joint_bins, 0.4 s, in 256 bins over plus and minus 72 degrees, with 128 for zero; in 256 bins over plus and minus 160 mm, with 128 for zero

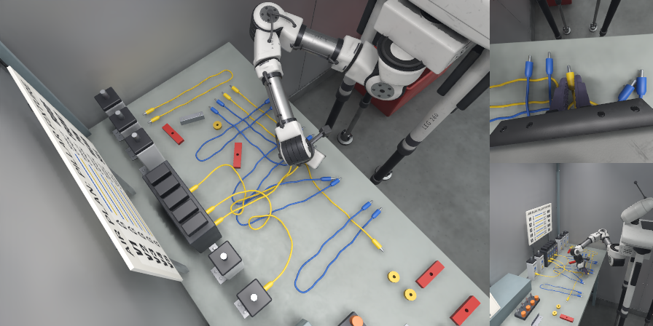R joints 67 101 -96 135 118 -95 -125, 473 -23 911, -50 -8 -86, -16 99 0, 13. Torso joints 634. Base. Camera 885 192 1846, -23 -32 -92, -76 64 -3

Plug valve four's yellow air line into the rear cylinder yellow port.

138 139 145 115 156 135 161 0 128 128 128 128
